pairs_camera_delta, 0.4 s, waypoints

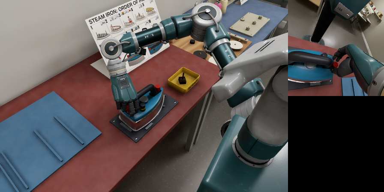R -51 44 789, -1 69 72, 42 66 -62, 26, tips 16 26 125, 24 67 125, 6 67 125, -10 40 66, -21 40 59. Base. Camera 707, 0 -69 -72

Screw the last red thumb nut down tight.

position x=-2 y=+1 z=-1 rotation rx=+0.4 ry=-11.9 rz=-12.4 grip=-1 thumb thumb_x=-1 thumb_y=+0 thumb_z=-1 index index_x=+0 index_y=+0 index_z=+0 middle middle_x=+0 middle_y=-1 middle_z=+0 ring ring_x=+0 ring_y=+0 ring_z=+0 little little_x=+0 little_y=+0 little_z=+0 | base forward=+0 left=+0 turn_left=+0.0
